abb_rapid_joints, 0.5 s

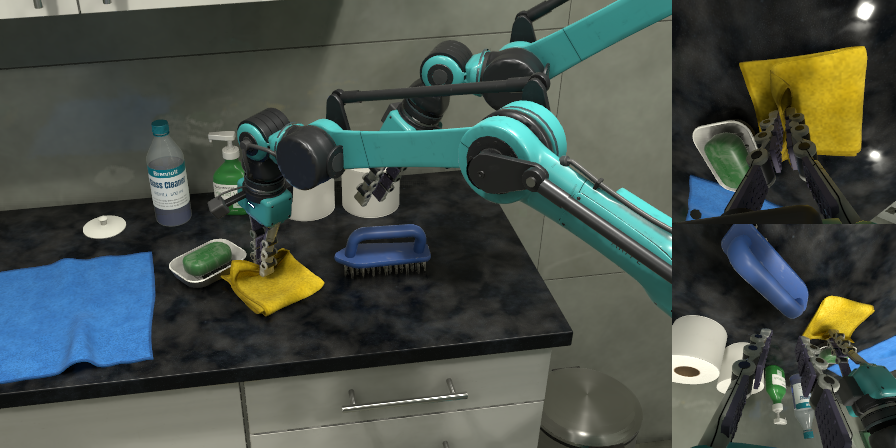R joints -15 33 126 1 63 -155, 686 -7 150, 43 12 -89, 15 97 20, 30. L joints -3 71 108 1 82 -98, 813 134 35, 13 -3 -99, -97 19 -14, 4. Torso joints 229. Camera -4 966 845, 52 -66 -54, -79 -61 -3
T_ROB_R: MoveAbsJ [-14.5,33.1,125.7,0.5,63.2,-154.6], vmax, fine, tool0;
T_ROB_R: g_MoveTo 30.4;
T_ROB_L: MoveAbsJ [-2.9,71.0,107.8,1.2,82.0,-98.2], vmax, fine, tool0;
T_ROB_L: g_MoveTo 4.4;
Set_torso [229.4];

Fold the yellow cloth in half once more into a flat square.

T_ROB_L: MoveAbsJ [-2.9,71.7,106.7,1.4,82.1,-98.6], vmax, fine, tool0;
T_ROB_L: g_MoveTo 30.5;
